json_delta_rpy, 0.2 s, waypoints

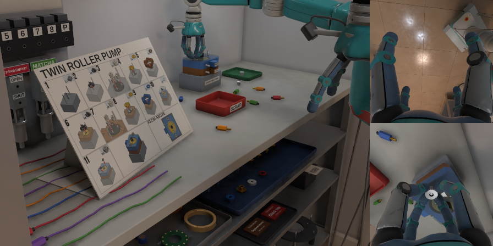R 477 -664 134, -1 0 -100, -62 -79 1, 14, tips 0 -14 122, 14 0 122, 0 14 122, -13 0 122. L 419 280 265, 0 0 -100, 0 -100 0, 126, tips 0 73 123, 73 0 123, 0 -73 123, -73 0 123. Base. Camera 808 845 484, -18 -91 -37, -98 19 1

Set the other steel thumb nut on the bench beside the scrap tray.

{"right": {"position": {"x": -0.1, "y": 0.1, "z": 1.5}, "rotation": {"roll": 0.0, "pitch": 0.0, "yaw": 26.5}, "grip": 0.00, "thumb": {"thumb_x": 0.0, "thumb_y": 10.2, "thumb_z": -5.8}, "index": {"index_x": -16.0, "index_y": 0.0, "index_z": -8.8}, "middle": {"middle_x": 0.0, "middle_y": -15.1, "middle_z": -7.9}, "ring": {"ring_x": 16.1, "ring_y": 0.0, "ring_z": -9.0}}, "left": {"position": {"x": -0.1, "y": 0.4, "z": 0.1}}}
